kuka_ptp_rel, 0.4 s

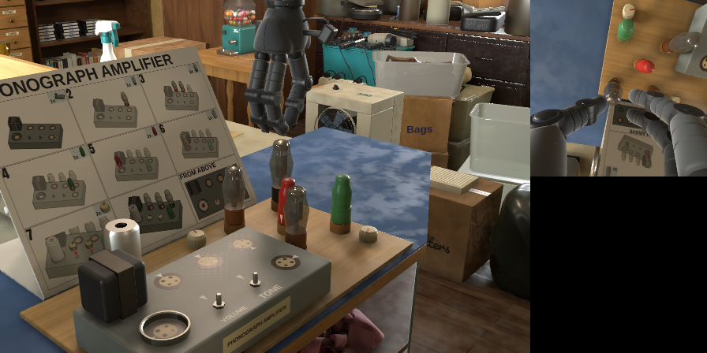R joints 126 35 -129 99 -67 27 57, 800 -256 172, -1 3 -100, -6 100 3, 29, tips 0 -28 175, 15 23 176, -15 23 176. Torso joints 630. Camera 245 540 458, 55 -75 -37, -80 -60 0

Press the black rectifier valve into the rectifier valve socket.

PTP_REL {A1 0.07, A2 0.61, A3 -0.70, A4 -0.41, A5 0.34, A6 0.26, A7 -1.11}
GRIP(36.3)
SET_thumb({thumb_x 0.0, thumb_y -8.2, thumb_z 2.8})
SET_index({index_x 0.0, index_y 8.2, index_z 2.1})
SET_middle({middle_x 0.0, middle_y 8.2, middle_z 2.1})
